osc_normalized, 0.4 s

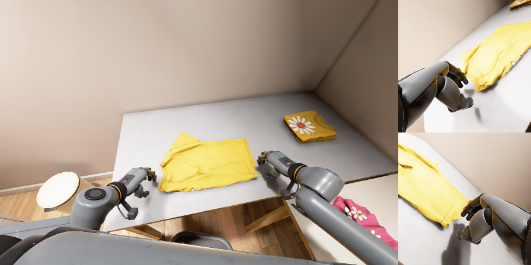R 426 -232 835, 17 8 -98, 89 41 19, 35, tips 17 21 124, 26 73 125, 6 73 124, -15 73 121. L 305 218 836, 9 -16 -98, -99 8 -10, 35, tips 16 -21 123, 26 -73 125, 6 -73 124, -15 -73 121. Base. Camera 127 8 1406, 62 7 -78, 11 -99 0

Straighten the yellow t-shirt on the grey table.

[0.118, -0.025, 0.077, -0.026, 0.055, -0.004, 0.22, -0.001, -0.007, 0.000, 0.003, 0.011, 0.000, 0.000, 0.010, 0.000, -0.003, 0.011, 0.000, 0.112, 0.091, 0.082, 0.013, 0.014, 0.001, 0.23, -0.001, 0.008, 0.000, 0.003, -0.011, 0.000, 0.000, 0.000, 0.000, 0.000, 0.000, 0.000, 0.000, 0.000, 0.000]
